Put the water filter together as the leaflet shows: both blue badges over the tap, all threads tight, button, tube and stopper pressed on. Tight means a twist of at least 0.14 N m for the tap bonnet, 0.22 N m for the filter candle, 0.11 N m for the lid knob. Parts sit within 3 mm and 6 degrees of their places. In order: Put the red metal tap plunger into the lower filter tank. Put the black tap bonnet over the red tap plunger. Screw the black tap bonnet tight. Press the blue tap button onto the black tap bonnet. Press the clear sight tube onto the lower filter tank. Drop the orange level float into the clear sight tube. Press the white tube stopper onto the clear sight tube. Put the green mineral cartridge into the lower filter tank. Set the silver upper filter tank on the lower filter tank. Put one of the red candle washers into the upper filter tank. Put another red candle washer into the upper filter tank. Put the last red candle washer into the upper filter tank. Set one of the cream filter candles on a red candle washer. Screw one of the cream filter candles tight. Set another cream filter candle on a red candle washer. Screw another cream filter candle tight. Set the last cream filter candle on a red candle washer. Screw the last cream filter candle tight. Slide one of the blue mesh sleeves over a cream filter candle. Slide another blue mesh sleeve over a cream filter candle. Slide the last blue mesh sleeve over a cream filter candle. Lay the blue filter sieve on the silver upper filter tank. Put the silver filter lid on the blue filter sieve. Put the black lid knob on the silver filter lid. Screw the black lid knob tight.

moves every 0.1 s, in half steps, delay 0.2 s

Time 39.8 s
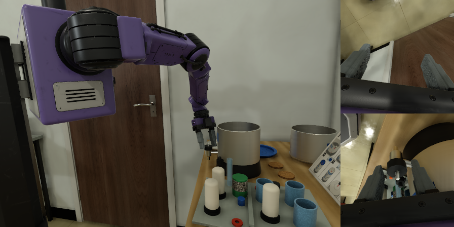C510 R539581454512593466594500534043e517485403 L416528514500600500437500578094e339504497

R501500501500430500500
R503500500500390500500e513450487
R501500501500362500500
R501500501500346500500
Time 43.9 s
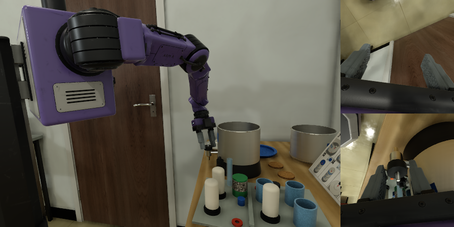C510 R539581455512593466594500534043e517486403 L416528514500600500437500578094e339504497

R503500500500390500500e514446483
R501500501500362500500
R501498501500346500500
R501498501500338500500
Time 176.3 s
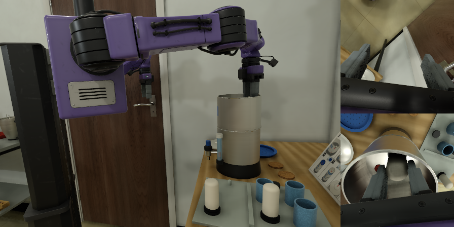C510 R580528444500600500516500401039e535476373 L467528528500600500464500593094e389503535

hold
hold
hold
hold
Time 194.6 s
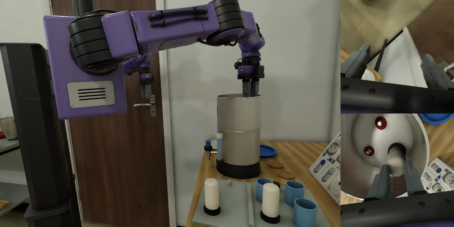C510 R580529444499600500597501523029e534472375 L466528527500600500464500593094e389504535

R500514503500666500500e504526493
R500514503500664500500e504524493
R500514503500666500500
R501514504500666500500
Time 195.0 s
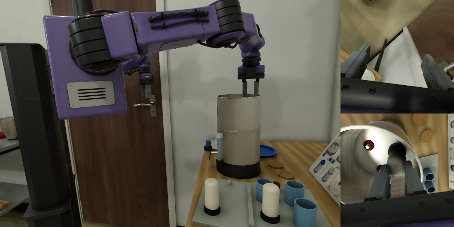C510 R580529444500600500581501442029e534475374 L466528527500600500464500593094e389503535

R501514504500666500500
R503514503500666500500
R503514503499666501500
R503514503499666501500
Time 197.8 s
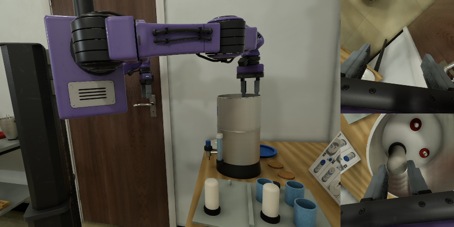C510 R580528444500600500406501533037e535481374 L467528528500600500464500593094e389503535

R500500500500342500500
R500500500500340500500
R500500500500340500500
R500500500500340500500
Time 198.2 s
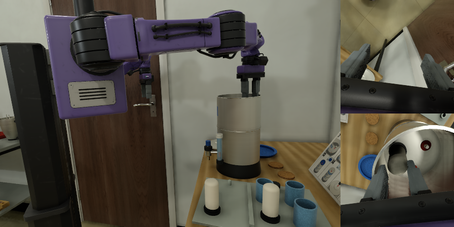C510 R580528444500600500411500454037e535478373 L467528528500600500464500593094e389503535

R500498500500340500500
R500500500500340500500
R500500500500340500500
R500500500500340500500
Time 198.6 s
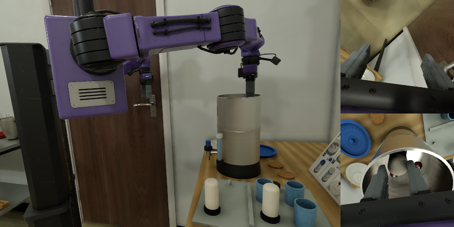C510 R580528444500600500475500403037e535476374 L467528528500600500464500593094e389503535

R500500500500340500500
R499500499500340500500
R499498499500340500500
R500498500500340500500
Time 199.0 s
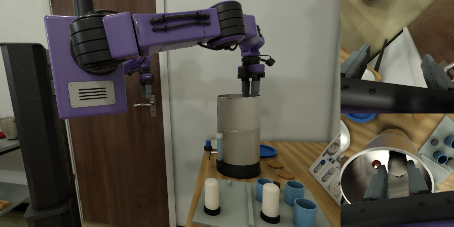C510 R580528444500600500555500417037e534474374 L467528528500600500464500593094e389503535

R500500500500340500500
R500500500500340500500
R501500499500338500500
R500500500500338500500
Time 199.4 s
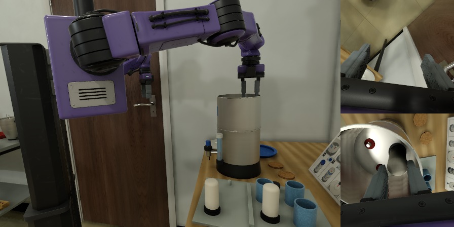C510 R580528444500600500599500485037e534472374 L467528528500600500464500593094e389503535

R499500499500340500500
R500500500500340500500e500498500
R500500500500340500500
R500500500500342500492
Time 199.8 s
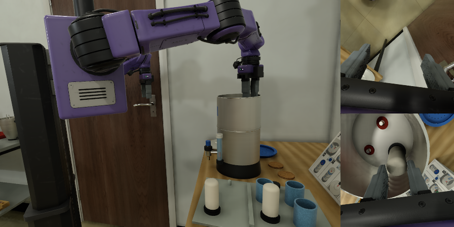C510 R580528444500600500577500564037e534470374 L467528528500600500464500593094e389503535

R500500500500354500500
R500500500500372500500
R500506500499412501500
R499512499499450501500
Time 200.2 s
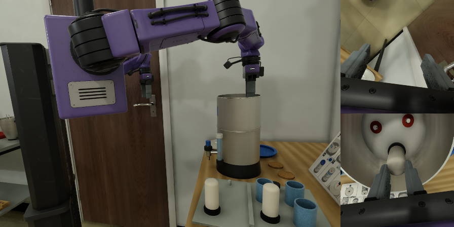C510 R580528444500600500509500600029e534470374 L467528528500600500464500593094e389503535

R499516499
R500516500500498500500
R500514500500532500500
R500514500500570500500
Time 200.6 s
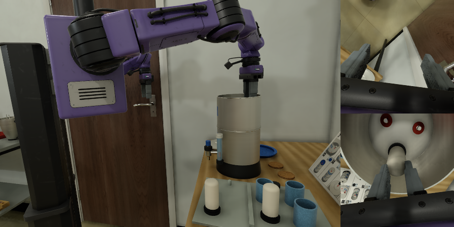C510 R580529444500600500487500599029e534470375 L467528528500600500464500593094e389503535

R500514500501610501500
R500514500501640501500
R500514500501656501500
R500514500501664501500
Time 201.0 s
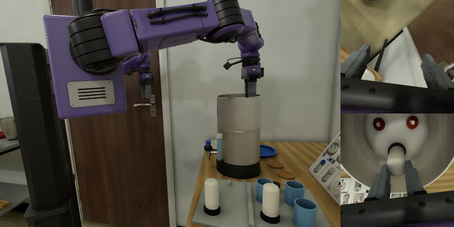C510 R580529444500600500530500595029e534471375 L466528528500600500464500593094e389503535

R500514500501668501500
R499514501501668501500
R499514501500668500500e504520496
R499514501500668500500e504524493
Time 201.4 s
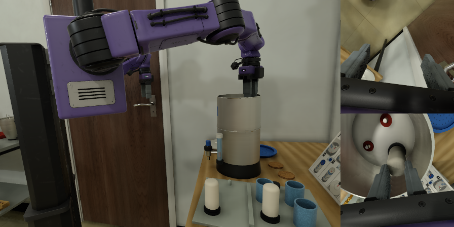C510 R580529444500600500592500540029e534472374 L466528528500600500464500593094e389503535

R500514503500668500500
R500514503500670500500
R500514503500670500500
R500514503500670500500
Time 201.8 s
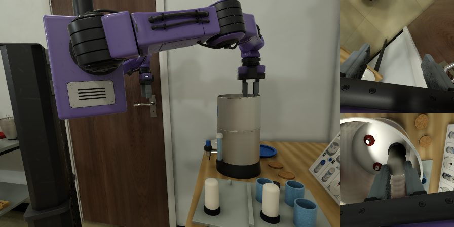C510 R580529444500600500590500456029e534474374 L466528527500600500464500593094e389503535

R503514503500668500500
R503514503500668500500
R503514503500668500500
R503514503500666500500
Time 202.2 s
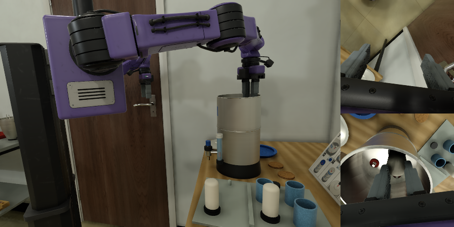C510 R580529444500600500524500403029e535476373 L466528527500600500464500593094e389503535

R503514503500654500500
R504514501499634501500
R504514501499594501500
R506512500499556501514
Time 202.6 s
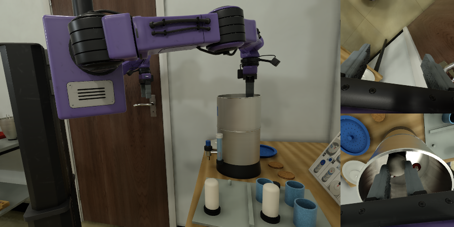C510 R580530444501600501446501416029e535478373 L466528528500600500464500593094e389503535

R504504499
R504494499
R500482500
hold
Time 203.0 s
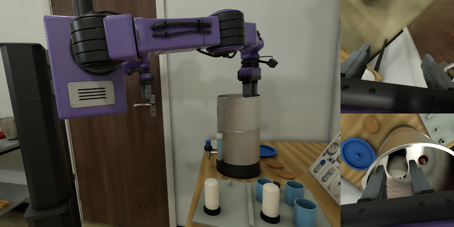C510 R581531444500600500428500431043e535478374 L467528528500600500464500593094e389503535

hold
hold
hold
hold
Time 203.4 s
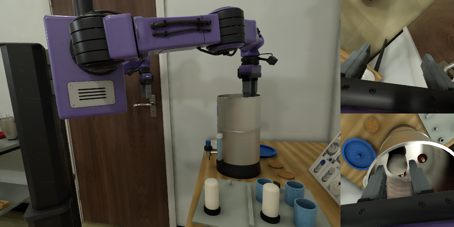C510 R580528444500600500427500431043e535477373 L466528528500600500464500593094e389503535

hold
hold
hold
hold
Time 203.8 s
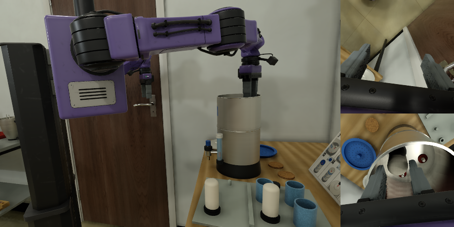C510 R580529444500600500427500431043e535477374 L467528528500600500464500593094e389503535

R503500500500466500494
R503500500500430500500
R500500500500388500500
R500500500500360500500
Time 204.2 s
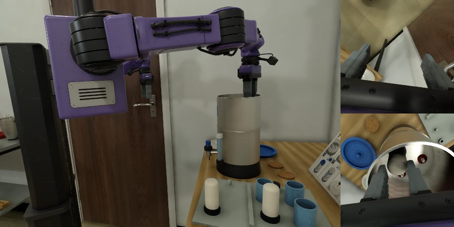C510 R580529444500600500436500423037e535477374 L467528528500600500464500593094e389503535

R499500499500344500500
R500500500500336500500
R500498500500332500500
R500500500500332500500
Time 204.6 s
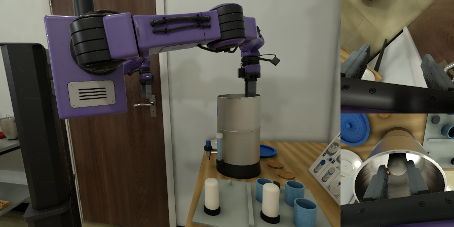C510 R580529444500600500506500400037e535475374 L467528528500600500464500593094e389503535

R500498500500330500500
R500500500500330500500
R500500500500330500500
R501500499500332500500
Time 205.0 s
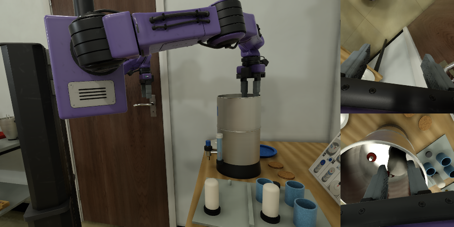C510 R580528444500600500581500442037e534473374 L467528528500600500464500593094e389503535

R501500499500332500500
R499498499500332500500e501498501
R499500499499332501500
R500500500499330501500
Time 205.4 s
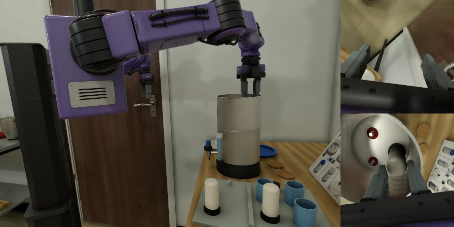C510 R580529444500600500597500525037e534471374 L467528528500600500464500593094e389503535

R500500500499330501500
R500500500500334500492
R500500500500346500500
R500500500500366500500
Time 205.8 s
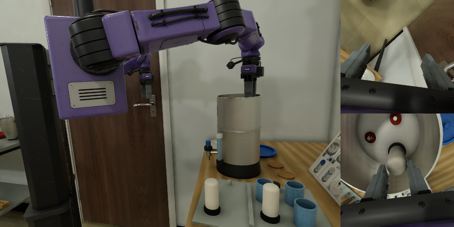C510 R580529444500600499542500591031e534471375 L467528528500600500464500593094e389503535

R500506500500406500500
R500514500
R499518499
R500516500500498500500
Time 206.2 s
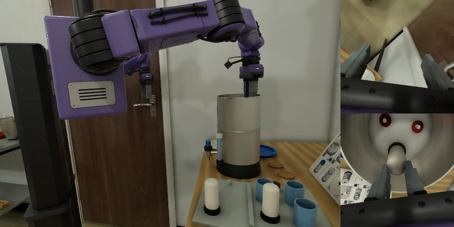C510 R580529444500600500484500599029e534470375 L467528528500600500464500593094e389503535

R500514500500532500500
R500514500500570503500
R500514500500612503500
R500514500501642501500
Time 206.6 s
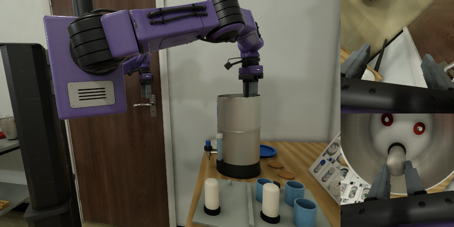C510 R580530444501600500493500600029e534470375 L466528528500600500464500593094e389503535

R500514500501660501500
R500514500501668501500
R500514500501670501500
R499514501501672501500
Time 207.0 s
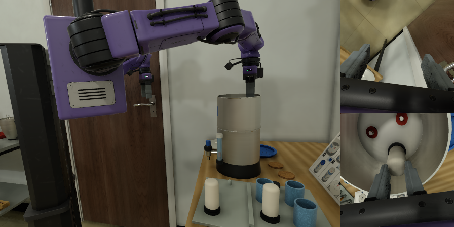C510 R580530444500600500563500578029e534471375 L466528528500600500464500593094e389504535

R499514501500672500500
R499514501500672500500e506522494
R499514501500672500500
R500514503500672500500
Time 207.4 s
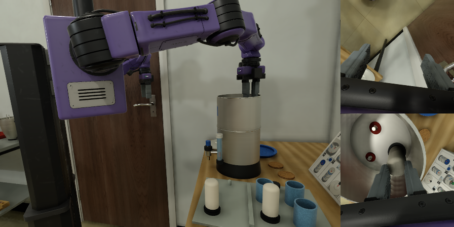C510 R580530444500600500600500500028e534473374 L466528527500600500464500593094e389503535

R500514503500672500500
R500514503500670500500
R501514501500670500500
R503514503500672500500
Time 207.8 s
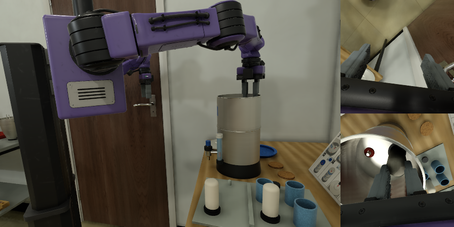C510 R580530444500600500564500423028e535475374 L466528527500600500464500593094e389503535

R503514503500672500500
R503514503499670501500
R504514501499656501500
R504514501499636501500
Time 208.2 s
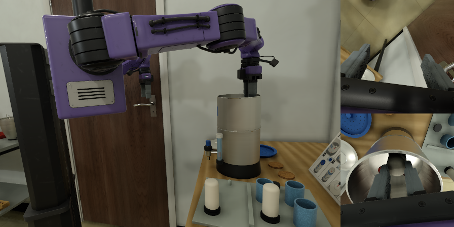C510 R580530444501600501481501402029e535477373 L466528527500600500464500593094e389503535

R504514501499596501500
R504512499500556500514
R504502499
R504492499
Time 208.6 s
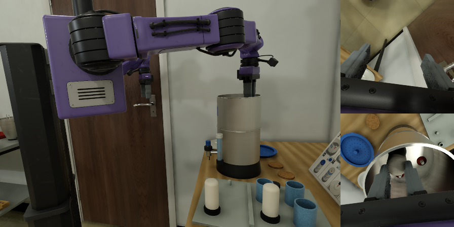C510 R580530444501600500430501429041e535478374 L466528528500600500464500593094e389503535

R500480500
R497484500
hold
hold
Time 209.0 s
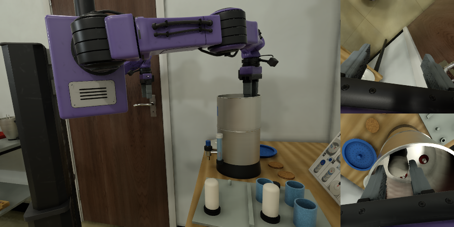C510 R580529444501600500427501432043e535477373 L467528528500600500464500593094e389503535

hold
hold
hold
hold
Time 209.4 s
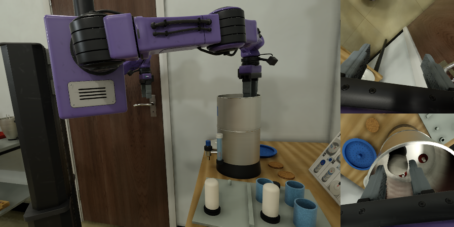C510 R580529444500600500427500432043e535477373 L467528528500600500464500593094e389503535

R499498499500468500494
R499498499499430501500
R499500499499388501500
R499500499500360500500
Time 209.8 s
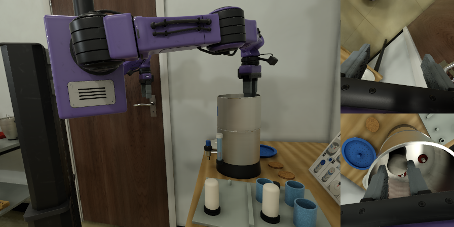C510 R580529444500600500435500424037e535477373 L467528528500600500464500593094e389503535

R499500499500344500500
R499498499500334500500
R500498500500332500500
R500500500500330500500
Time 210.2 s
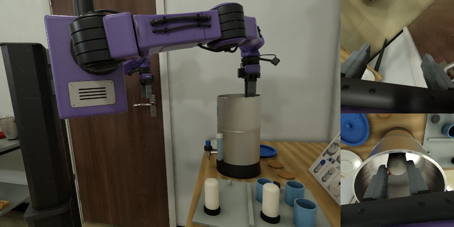C510 R580529444500600500505500400037e535475373 L467528528500600500464500593094e389503535

R500500500500330500500e500498500
R500500500500330500500
R500500500500332500500
R500500500500332500500
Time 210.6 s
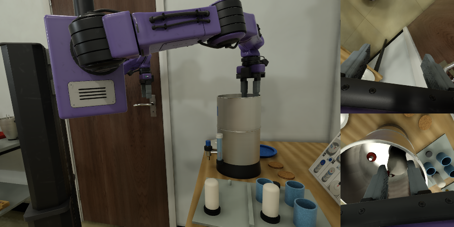C510 R580528444500600500581500441037e534474373 L467528528500600500464500593094e389503535

R500500500500332500500
R500500500500330500500
R500500500500330500500
R501500499500330500500
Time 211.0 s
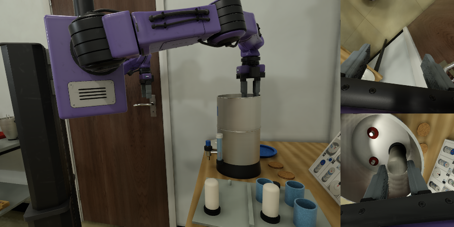C510 R580529444500600500597500525037e534472374 L467528528500600500464500593094e389503535

R500500497500330500500
R499500499500334500492
R500500500500346500500
R500500500499366501500
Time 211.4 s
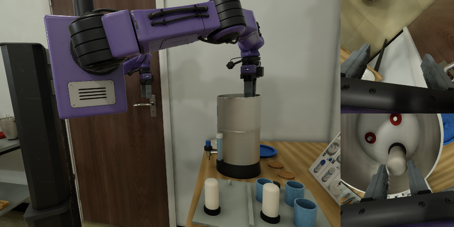C510 R580529444500600500542500591029e534470374 L467528528500600500464500593094e389503535

R500506500500406500500
R500514500
R500516500500478500500
R500516500500498500500
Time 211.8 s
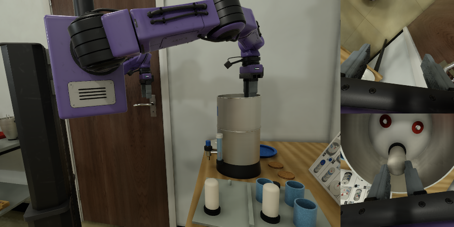C510 R580529444500600500484500599029e534470374 L467528528500600500464500593094e389503535

R500514500500532500500
R500514500499570501500
R500514500499612501500
R500512500500640503500
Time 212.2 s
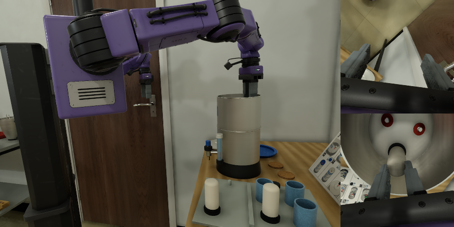C510 R580530444501600500493500600029e534470374 L466528528500600500464500593094e389503535

R500512500501658501500
R499512499501666501500
R499512499500670500500
R499512499500670500500e504520493
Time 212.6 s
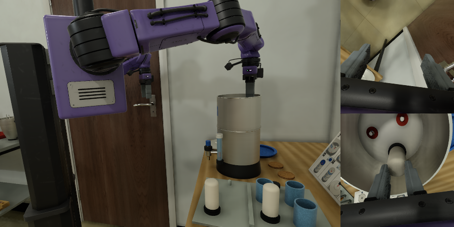C510 R580530444500600500563500578029e534471374 L466528528500600500464500593094e389503535

R499514499500670500500
R497514500500670500500
R499514501501670501500
R499514501501670501500
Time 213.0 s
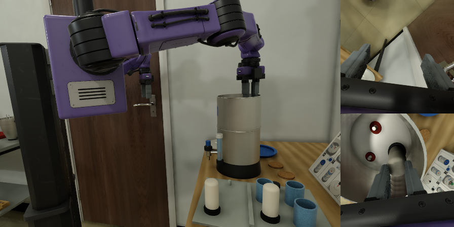C510 R580530444501600500600499502029e534473374 L467528528500600500464500593094e389503535

R499514501501670501500
R500514500499670501500
R500514500499670501500
R500514500500668503500
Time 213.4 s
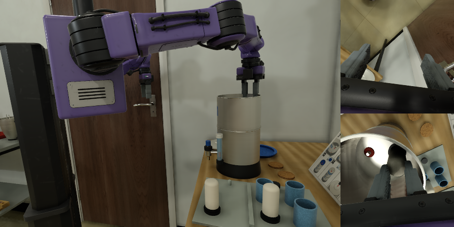C510 R580530444501600501565500424029e535475373 L466528528500600500464500593094e389503535

R500514500501656501500
R500514500501636501500
R500512500499596501500
R500512500499556501514
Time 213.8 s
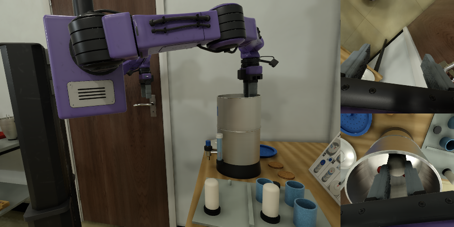C510 R580530444501600501489501401029e535476373 L466528528500600500464500593094e389503535

R503502500
R503486500
R500478500
hold
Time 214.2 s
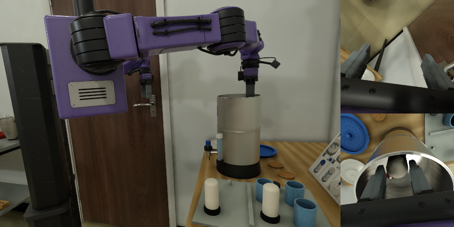C510 R580531444500600500466500406043e535477373 L467528528500600500464500593094e389503535

hold
hold
hold
hold
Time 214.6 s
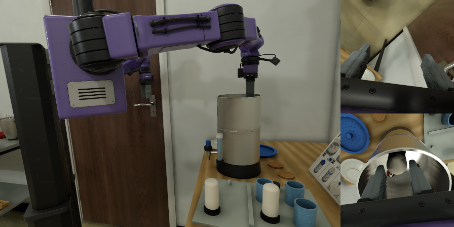C510 R580529444500600500465500406043e535476373 L467528528500600500464500593094e389503535

hold
R499500499500472500494
R500500500500444500500
R501500499500420500508
